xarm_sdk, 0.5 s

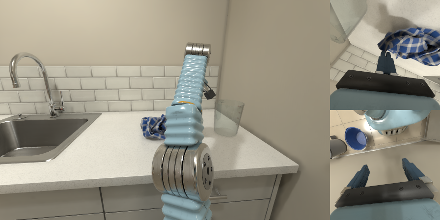R 313 -138 941, 0 0 -100, 0 100 0, 94. L 141 671 1058, 11 60 -80, -96 -14 -24, 2. Camera -20 94 1203, 9 95 -29, 100 -9 0
right.set_servo_cartesian([313.0, -138.1, 941.3, -179.9, -0.1, -180.0])
right.set_gripper_position(850)
left.set_servo_cartesian([140.6, 670.7, 1057.8, -163.2, 33.9, -72.1])
left.set_gripper_position(21)

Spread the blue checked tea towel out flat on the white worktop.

right.set_servo_cartesian([313.0, -138.2, 941.3, -180.0, -0.1, -180.0])
left.set_servo_cartesian([139.0, 638.6, 1089.5, -148.7, 28.1, -48.3])
left.set_gripper_position(11)
